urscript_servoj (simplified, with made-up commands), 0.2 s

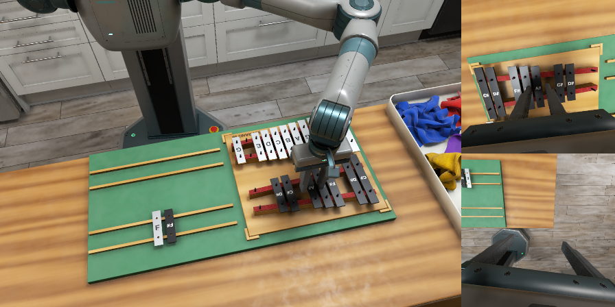R joints -16 135 27 110 132 -80 34, 480 -363 1141, 0 0 -100, 0 -100 0, 128. L joints 89 62 -90 91 89 -89 36, 614 473 872, 0 0 -100, 14 -99 0, 36. Torso joints 629. Base. Camera 1095 259 1727, -57 1 -82, 6 100 -3
right: servoj([-0.2793, 2.3556, 0.4799, 1.9262, 2.3061, -1.3970, 0.5948])
right: rq_move(0)
left: servoj([1.5552, 1.0882, -1.5762, 1.5835, 1.5587, -1.5476, 0.6356])
left: rq_move(184)
set_torso([0.629])
set_base([0.000, 0.000, 0.0000])

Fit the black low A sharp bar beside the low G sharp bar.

set_base([0.000, 0.000, 0.0002])
